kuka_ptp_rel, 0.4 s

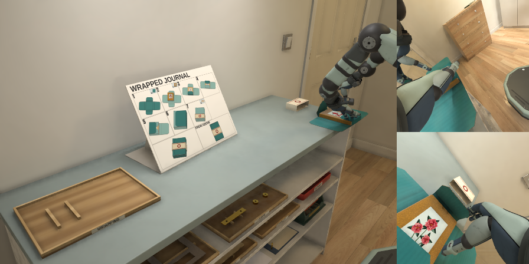R joints 129 2 32 100 31 7 1, 568 -73 917, 0 0 -100, 100 4 0, 78, tips 12 -6 104, 18 85 105, 4 84 105, -11 85 102. L joints 121 11 12 94 -28 -38 -68, 442 74 878, -29 -2 -96, -5 100 -1, 25, tips 47 -87 62, 23 -120 81, 3 -128 86, -14 -120 84. Torso joints 711. Base. Camera -64 1372 1397, 68 -61 -40, -67 -75 0

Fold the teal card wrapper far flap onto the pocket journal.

R: PTP_REL {A1 0.06, A2 0.92, A3 1.02, A4 3.40, A5 1.30, A6 2.70, A7 1.07}
R: GRIP(78.2)
L: PTP_REL {A1 -0.10, A2 -0.04, A3 0.02, A4 -0.07, A5 0.02, A6 0.03, A7 0.00}
L: GRIP(25.2)
L: SET_ring({ring_x -0.9, ring_y 0.2, ring_z -1.8})
